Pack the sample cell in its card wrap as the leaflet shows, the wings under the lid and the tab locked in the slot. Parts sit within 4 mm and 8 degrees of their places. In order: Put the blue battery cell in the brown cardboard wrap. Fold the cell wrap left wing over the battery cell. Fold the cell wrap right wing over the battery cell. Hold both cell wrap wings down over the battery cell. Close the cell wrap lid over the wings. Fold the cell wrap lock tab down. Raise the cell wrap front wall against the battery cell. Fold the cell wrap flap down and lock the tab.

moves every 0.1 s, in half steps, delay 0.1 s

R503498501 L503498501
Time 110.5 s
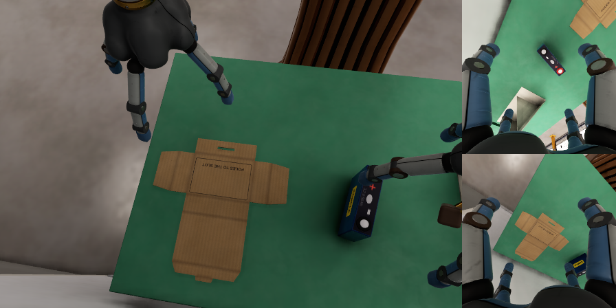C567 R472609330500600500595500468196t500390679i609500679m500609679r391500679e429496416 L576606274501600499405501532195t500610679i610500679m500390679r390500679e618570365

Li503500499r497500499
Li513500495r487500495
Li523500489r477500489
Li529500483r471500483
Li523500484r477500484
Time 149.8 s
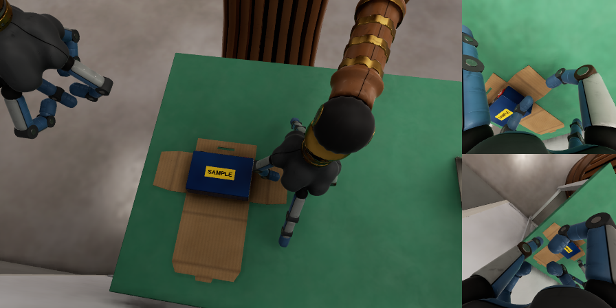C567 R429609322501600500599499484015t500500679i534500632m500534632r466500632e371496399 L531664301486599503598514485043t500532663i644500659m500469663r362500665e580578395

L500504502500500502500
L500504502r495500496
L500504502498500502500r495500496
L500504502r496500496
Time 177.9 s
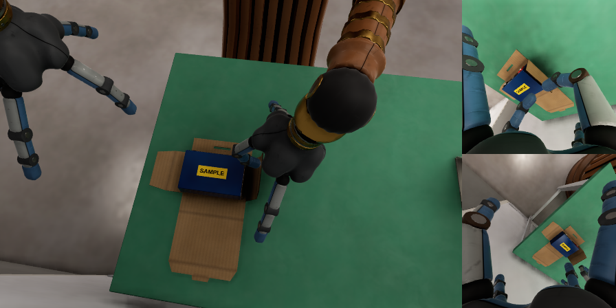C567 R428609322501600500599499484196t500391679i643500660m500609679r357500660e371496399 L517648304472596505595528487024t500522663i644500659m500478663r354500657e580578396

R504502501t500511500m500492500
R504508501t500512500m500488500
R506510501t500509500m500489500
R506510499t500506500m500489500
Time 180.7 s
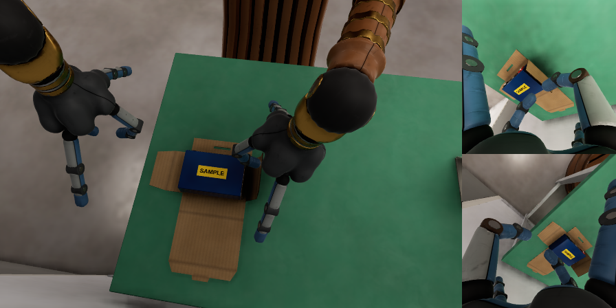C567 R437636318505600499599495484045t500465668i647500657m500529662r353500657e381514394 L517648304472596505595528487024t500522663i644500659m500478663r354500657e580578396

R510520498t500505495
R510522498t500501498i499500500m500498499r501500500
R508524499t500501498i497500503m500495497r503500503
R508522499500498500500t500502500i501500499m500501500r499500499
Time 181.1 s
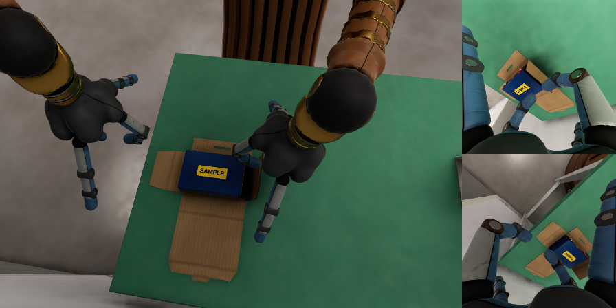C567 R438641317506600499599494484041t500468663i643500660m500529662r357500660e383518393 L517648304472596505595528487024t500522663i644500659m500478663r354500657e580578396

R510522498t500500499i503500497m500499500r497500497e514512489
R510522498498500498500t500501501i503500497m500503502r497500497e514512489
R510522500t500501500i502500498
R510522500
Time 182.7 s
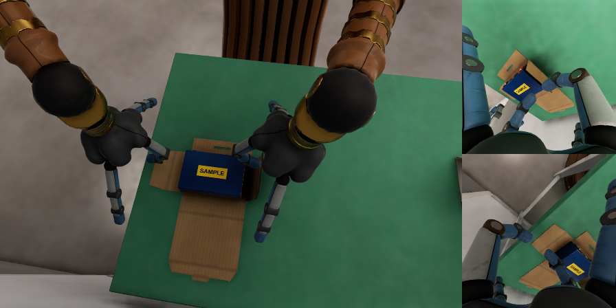C567 R445661314509600499598491485040t500470663i646500658m500529663r354500658e395530389 L517648304472596505595528487024t500522663i644500659m500478663r354500657e580578396

R508516499
R508516499
R508516501500500498500
R506514499e512506490
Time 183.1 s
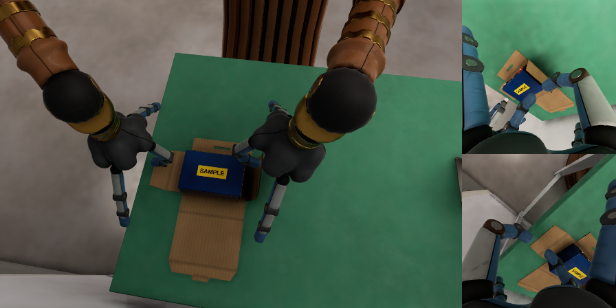C567 R446665313509600499598490485040t500470663i646500658m500529663r354500658e397533388 L517648304472596505595528487024t500522663i644500659m500478663r354500657e580578396

R506512499
R506512501
R507512503
R506512501
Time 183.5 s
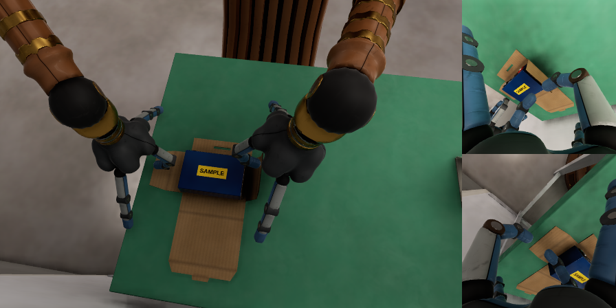C567 R447669312510599499598490485040t500470663i646500658m500529663r354500658e399535387 L517648304472596505595528487024t500522663i644500659m500478663r354500657e580578396

R506512499
R506510499500500498500
R506508501
R506508501
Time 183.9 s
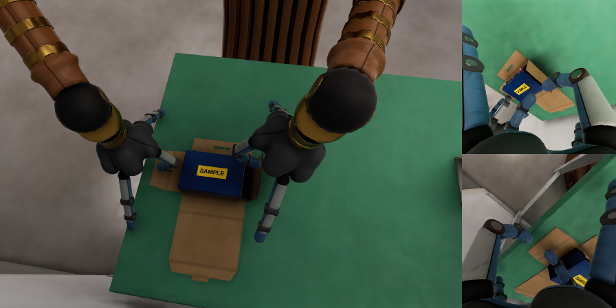C567 R448672312511599499598489485040t500470663i646500658m500529663r354500658e402537387 L517648304472596505595528487024t500522663i644500659m500478663r354500657e580578396

hold
hold
hold
R502498502
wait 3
R505496503
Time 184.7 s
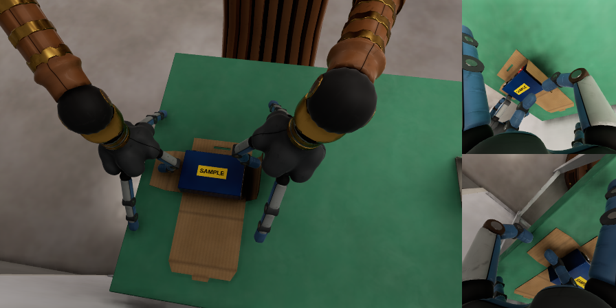C567 R449673312511599499598489485040t500470663i646500658m500529663r354500658e403538386 L517648304472596505595528487024t500522663i644500659m500478663r354500657e580578396

hold
hold
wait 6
R504498501
R506498501
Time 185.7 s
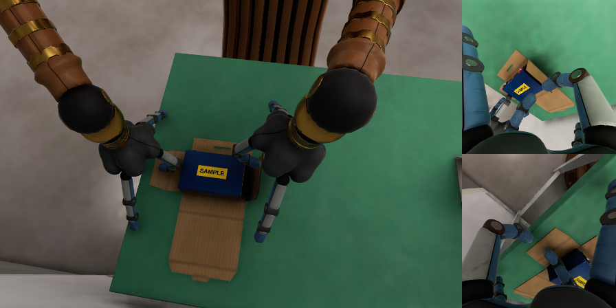C567 R449673312511599499598489485040t500470663i646500658m500529663r354500658e402538387 L517648304472596505595528487024t500522663i644500659m500478663r354500657e580578396

R508498501
R508498501
R510500498
R510500498
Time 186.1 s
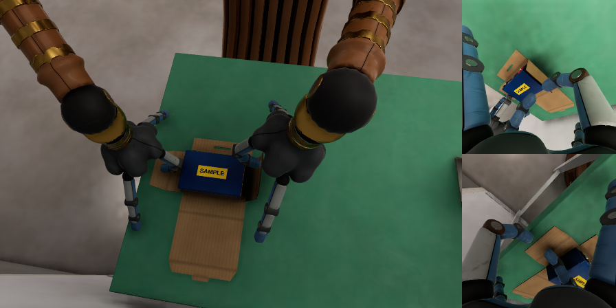C567 R450673312511599499598489485040t500470663i646500658m500529663r354500658e403538386 L517648304472596505595528487024t500522663i644500659m500478663r354500657e580578396

R508500501
R506498501
hold
hold
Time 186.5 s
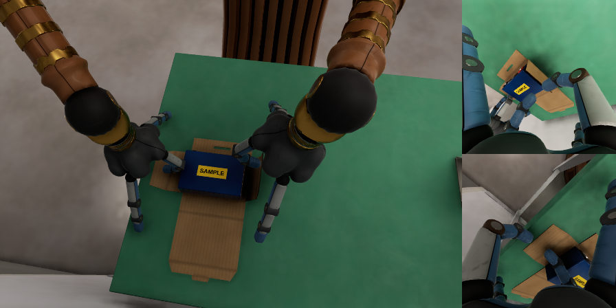C567 R451673311511599499598489485039t500470663i646500658m500529663r354500658e404538385 L517648304472596505595528487024t500522663i644500659m500478663r354500657e580578396

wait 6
R505498503m500501500
R507498503
R508498501
R510498500
R512498500m500503501
R513498502
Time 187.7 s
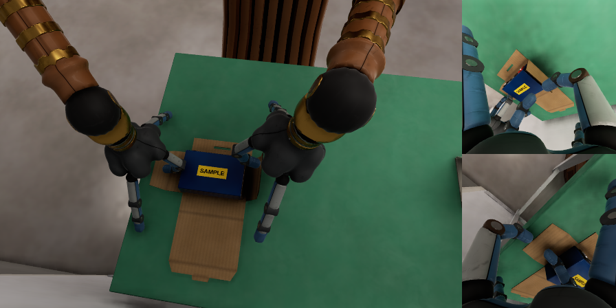C567 R452673311511599499598488485038t500470663i646500658m500527662r354500658e404538385 L517648304472596505595528487024t500522663i644500659m500478663r354500657e580578396

R511498502m499505502
R511498502
Rm500506502
hold
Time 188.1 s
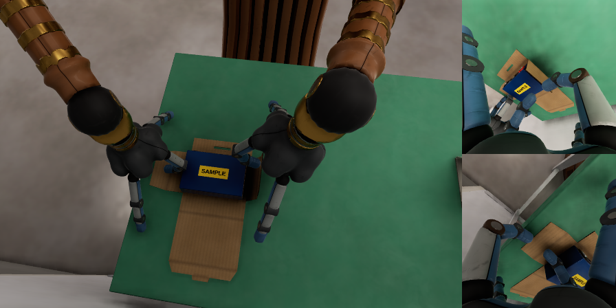C567 R453673311512599499598488485037t500470663i646500658m500527662r354500658e405539385 L517648304472596505595528487024t500522663i644500659m500478663r354500657e580578396

Rm500506502
Rm500506503
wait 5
R508500501m501505502
hold
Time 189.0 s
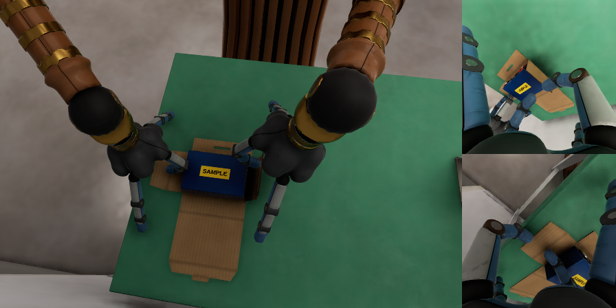C567 R453673311512599499598488485040t500470663i646500658m500530663r354500658e405539385 L517648304472596505595528487024t500522663i644500659m500478663r354500657e580578396

R511498502
hold
Rm500505502
R506500501
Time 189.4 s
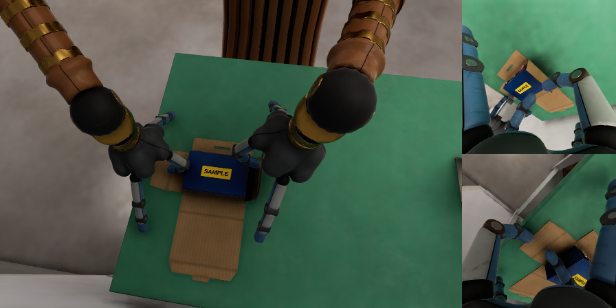C567 R454673311512599499598488485040t500470663i646500658m501530663r354500658e405539385 L517648304472596505595528487024t500522663i644500659m500478663r354500657e580578396

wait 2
R505500503t500502500m500500501
R503500504t500502499i498500502m500497498r502500501
R501500504t500503498i492500506m500495497r508500506
R497500505t500502499r508500506
R494498503i492500506m500496498r507500505
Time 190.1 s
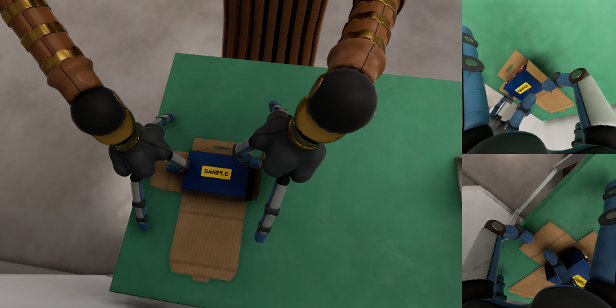C567 R454673311512599499598488485034t500473661i641500662m500527661r359500661e405539385 L517648304472596505595528487024t500522663i644500659m500478663r354500657e580578396

R492498503i492500505m500499500r506500505
R492498503t500503502i508500494m500498503r492500494
R494498503m500498503
R494498501t500504501m500497502
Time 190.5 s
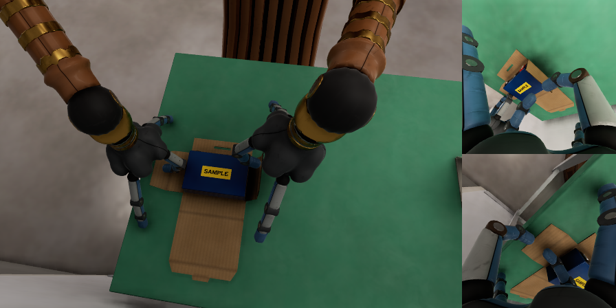C567 R452673312511599499598489485030t500475663i640500662m500525662r360500662e404539386 L517648304472596505595528487024t500522663i644500659m500478663r354500657e580578396

R494498501t500501500m500499500
R496498503t500503498i498500501m500496497r501500501
R499500504t500502500i501500499m500497500r499500499
Rt500501499i501500500m500498499r500500501
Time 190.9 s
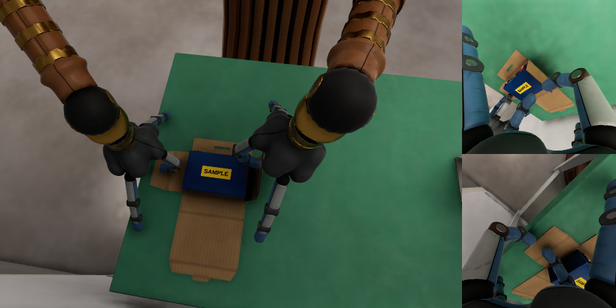C567 R451673312511599499598489485023t500479662i644500659m500521662r355500659e404539386 L517648304472596505595528487024t500522663i644500659m500478663r354500657e580578396

R502500502t500502499i495500504m500496498r506500505
R504502501t500501500i499500500m500499500r499500500
R504502501t500502500i499500501m500497499r501500500
R502502502t500502499i500499500m500497499r501500500
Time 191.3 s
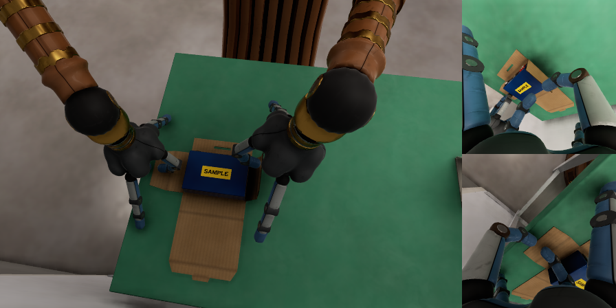C567 R451674312511599499598489485019t500480662i639500664m500519661r359500662e404539386 L517648304472596505595528487024t500522663i644500659m500478663r354500657e580578396

Rt500500501i506500494m500501501r495500496
Rr495500496
hold
Rr495500495
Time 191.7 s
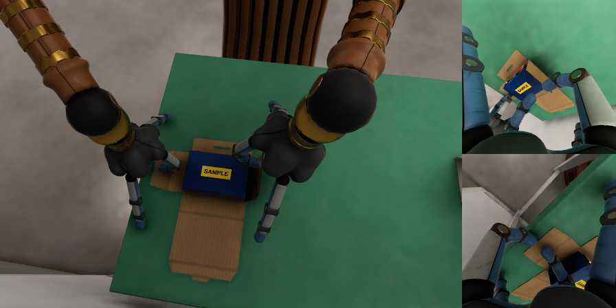C567 R451674312511599499598489485018t500481662i644500659m500519662r358500661e405539386 L517648304472596505595528487024t500522663i644500659m500478663r354500657e580578396

hold
Rt500499501i501500500r497500497
Rr495500496
hold
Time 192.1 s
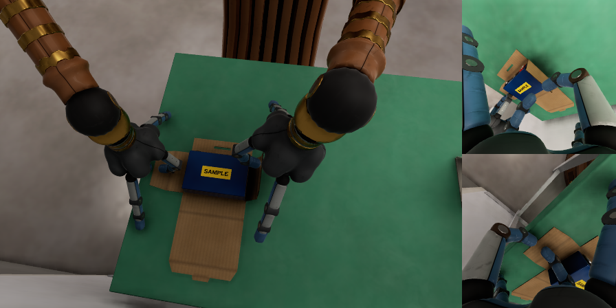C567 R451674312511599499598489485019t500481662i647500657m500519662r358500661e405539386 L517648304472596505595528487024t500522663i644500659m500478663r354500657e580578396

Rr497500497
hold
R502500502t500498501
hold
R504502501
R504502501e508498490
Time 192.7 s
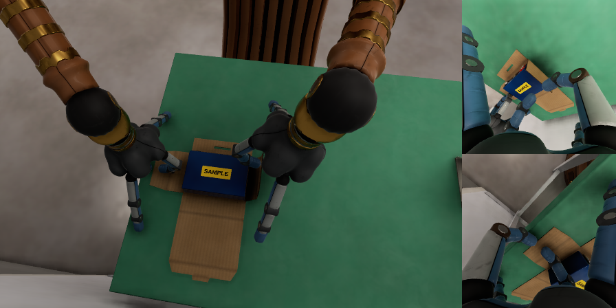C567 R451674312511599499598489485019t500481662i646500657m500519662r354500657e405539386 L517648304472596505595528487024t500522663i644500659m500478663r354500657e580578396

R506502501
R508502501
R511500502
R511500502t500498503
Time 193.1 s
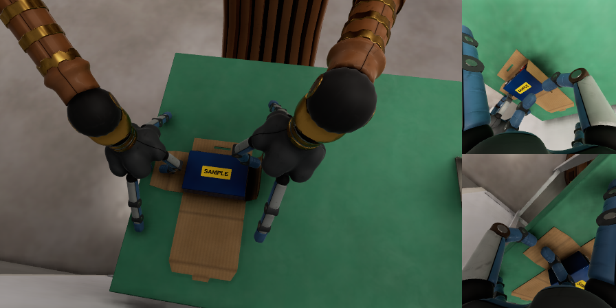C567 R451675312511599499598489485019t500480662i646500657m500519662r354500657e405539385 L517648304472596505595528487024t500522663i644500659m500478663r354500657e580578395

R508500501
R508500501
hold
hold
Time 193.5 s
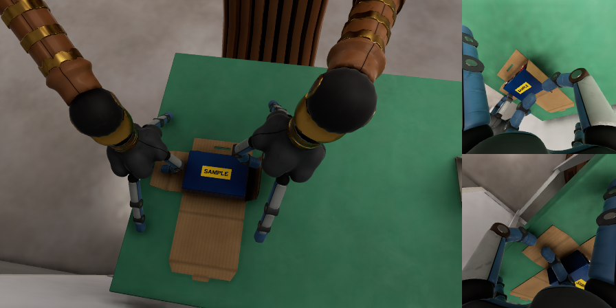C567 R452674311511599499598489485020t500480663i646500657m500519662r354500657e405539385 L517648304472596505595528487024t500522663i644500659m500478663r354500657e580578396

Rt500499502
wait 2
R506502501
R508500501
hold
R509498502
R509496502498500500500
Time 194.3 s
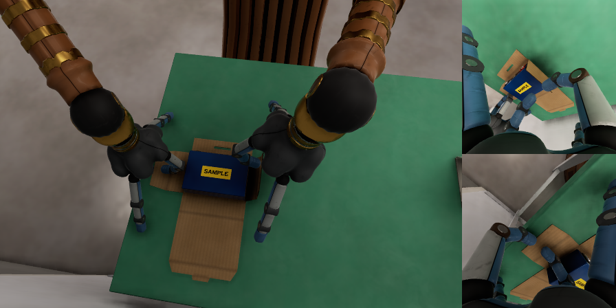C567 R452674311511599499598489485020t500479664i646500657m500519662r354500657e406539385 L517648304472596505595528487024t500522663i644500659m500478663r354500657e580578396

R506494501500500502500
R506492501501500504500t500501500
R506488501501500506500t500502499
R507486503501500506500
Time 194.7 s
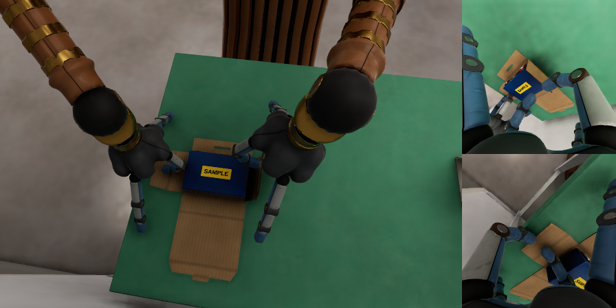C567 R453673311508600499599492485022t500478665i646500657m500519662r354500657e405538384 L517648304472596505595528487024t500522663i644500659m500478663r354500657e580578396

R509486502501500504500t500503498
R509486502501500506500t500503497
R508486501501500506500t500504496
R510486500501500506500t500504496
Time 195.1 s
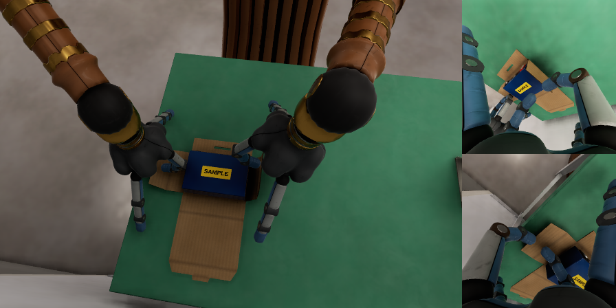C567 R453670311504600500599496485022t500478665i646500657m500519662r354500657e405536382 L517648304472596505595528487024t500522663i644500659m500478663r354500657e580578396

R510486500499500506500t500504497
R511486502501498506500t500504497
R511488502501500506500t500504497
R511488502501500506500
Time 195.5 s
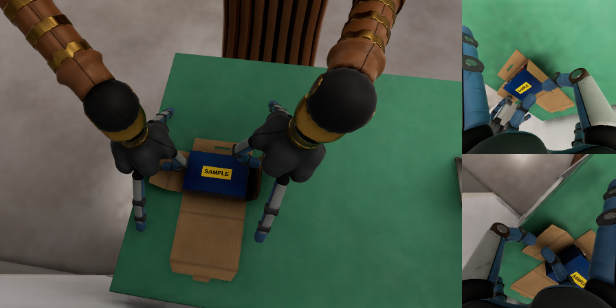C567 R454668311499600500599501485020t500479663i646500657m500519662r354500657e406535380 L517648304472596505595528487024t500522663i644500659m500478663r354500657e580578396

R511488502501500506500
R511488502501500508500t500504498
R513490502501500506500
R511494502501500504500
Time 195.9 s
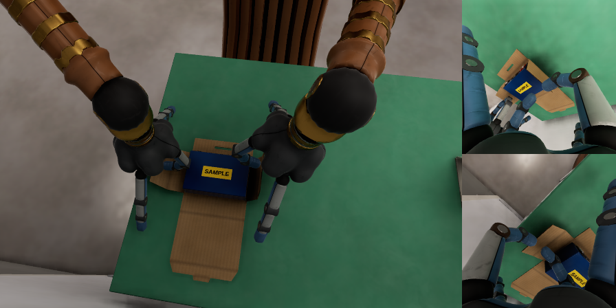C567 R455666311494600501599506485019t500481662i646500657m500519662r354500657e407533378 L517648304472596505595528487024t500522663i644500659m500478663r354500657e580578396

hold
hold
Rt500503499
hold
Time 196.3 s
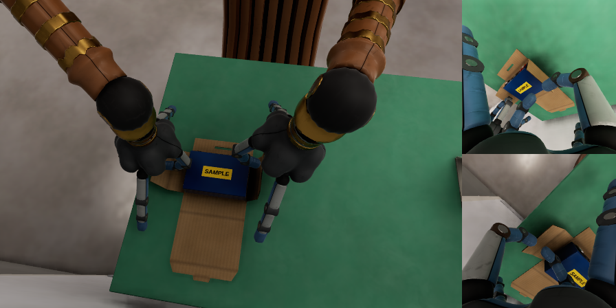C567 R455665311493600501599507485019t500481662i646500657m500519662r354500657e407533377 L517648304472596505595528487024t500522663i644500659m500478663r354500657e580578396

hold
hold
R500502502499498494500
R494504503497500486500
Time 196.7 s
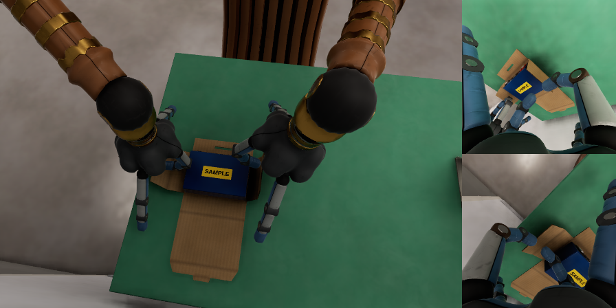C567 R455665311494600501599506485019t500481663i646500657m500519662r354500657e407533377 L517648304472596505595528487024t500522663i644500659m500478663r354500657e580578396

R489508504497500482500t500502498
R487512504496500478500t500501499e481510530
R487514504496500476500t500498501
R487514504496500476500
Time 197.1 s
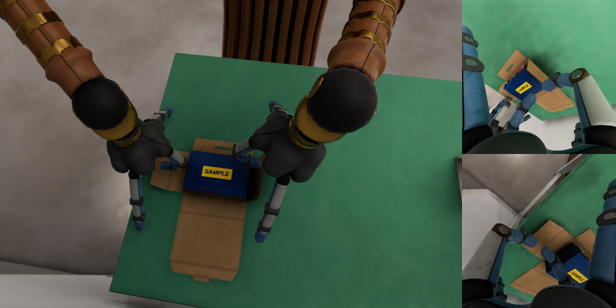C567 R453668311508600499599492485017t500483661i646500657m500519662r354500657e403535383 L517648304472596505595528487024t500522663i644500659m500478663r354500657e580578396

R492512503496500478500t500498501
R494510501496502478500
R501510504496500480500
R503506504497500486500
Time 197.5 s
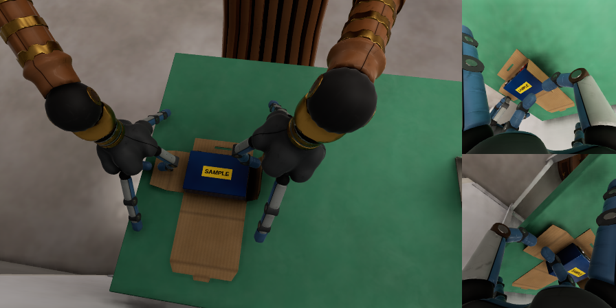C567 R452671311524597496596475485019t500481662i646500657m500519662r354500657e401539390 L517648304472596505595528487024t500522663i644500659m500478663r354500657e580578396

R507502503499500492500
R508498501
R510492500500500502500
R510488500501500504500
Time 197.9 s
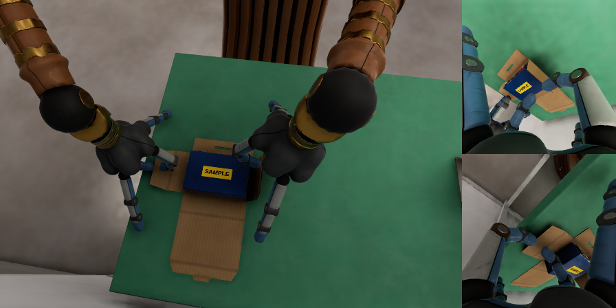C567 R453671311529595496594470486020t500480663i646500657m500519662r354500657e401542393 L517648304472596505595528487024t500522663i644500659m500478663r354500657e580578396

R510486500
R513484502
R514480501
R516480501t500503499e498488488
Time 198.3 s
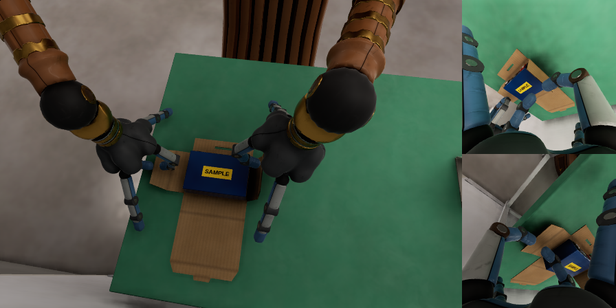C567 R454668311528596496595472486021t500479664i646500657m500519662r354500657e400540393 L517648304472596505595528487024t500522663i644500659m500478663r354500657e580578396

R516480499
R518482499
R518484501t500503499
R520488500
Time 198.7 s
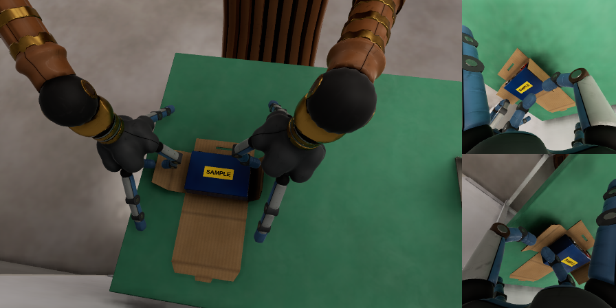C567 R456665311528596496595472486020t500479663i646500657m500519662r354500657e398537391 L517648304472596505595528487024t500522663i644500659m500478663r354500657e580578396

R525492502t500503499
R529494501
R528494499t500500499
R528496497t500498500
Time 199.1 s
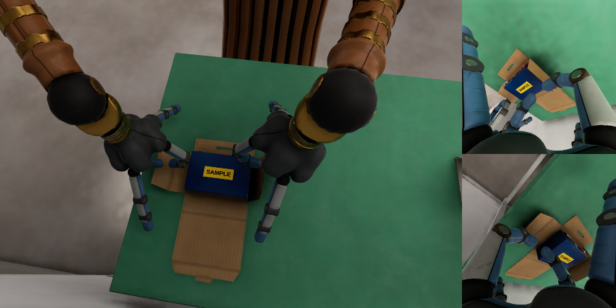C567 R461663310528596496595472486017t500482662i646500657m500519662r354500657e399537390 L517648304472596505595528487024t500522663i644500659m500478663r354500657e580578396

R526496499t500498501
R524494500
R522492498
R524490498
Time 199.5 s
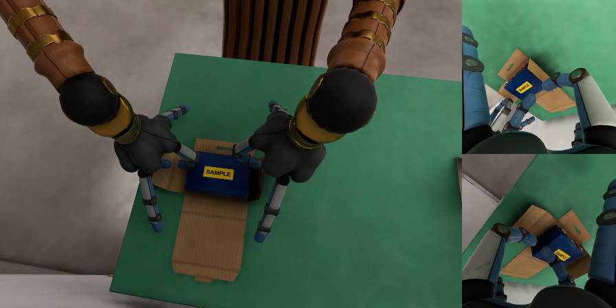C567 R466662310528596496595472486019t500481663i646500657m500519662r354500657e401538389 L517648304472596505595528487024t500522663i644500659m500478663r354500657e580578396

R524488500
R524488500e507494484
R524490500
R524492500
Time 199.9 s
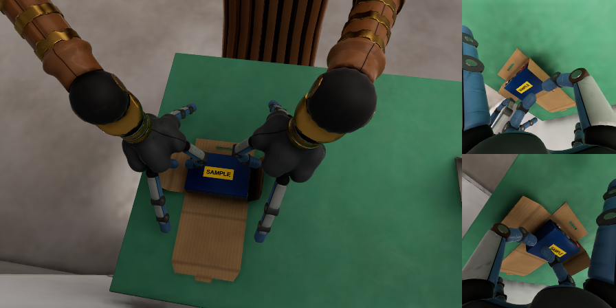C567 R471660309528596496595472486019t500480663i646500657m500519662r354500657e402537387 L517648304472596505595528487024t500522663i644500659m500478663r354500657e580578396

R516496499
hold
R502498502
hold
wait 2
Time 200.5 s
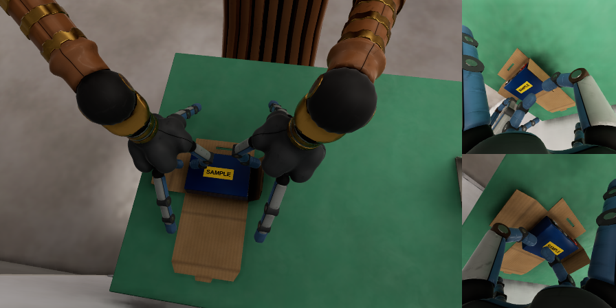C567 R474660309528596496595472486019t500480663i646500657m500519662r354500657e403537385 L517648304472596505595528487024t500522663i644500659m500478663r354500657e580578396

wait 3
R494498503
R485496505
R478496504
R474496505
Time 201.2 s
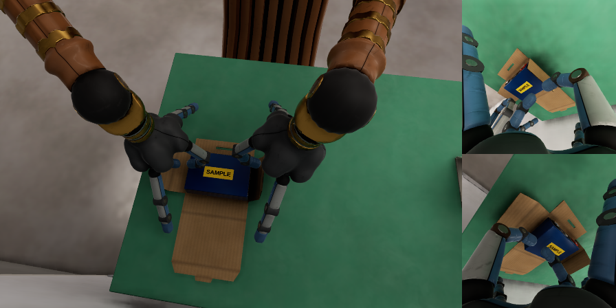C567 R471660309528596496595472486019t500480663i646500657m500519662r354500657e402537386 L517648304472596505595528487024t500522663i644500659m500478663r354500657e580578396

R470498505
R469500506
R469502506
R467504506e492496503
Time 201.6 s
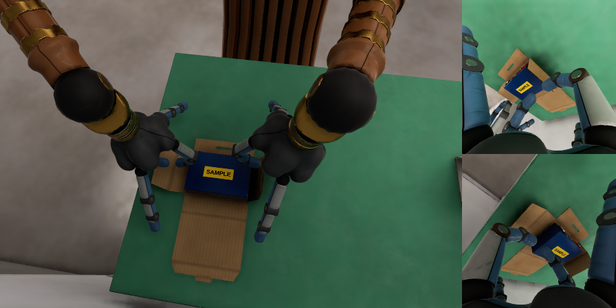C567 R464660310528596496595472486019t500480663i646500657m500519662r354500657e399536389 L517648304472596505595528487024t500522663i644500659m500478663r354500657e580578396

R467508506
R467512508
R471518507
R472522505
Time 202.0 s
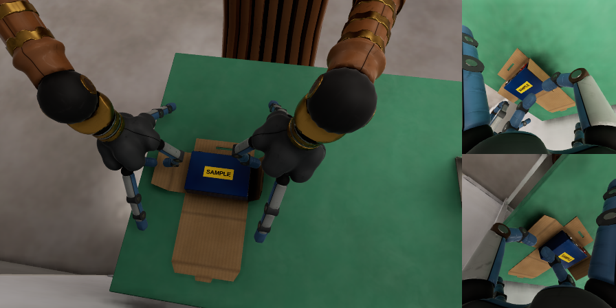C567 R457663311528596496595472486019t500480663i646500657m500519662r354500657e397536391 L517648304472596505595528487024t500522663i644500659m500478663r354500657e580578396

R481524506
R487526506
R493526505
R498522502
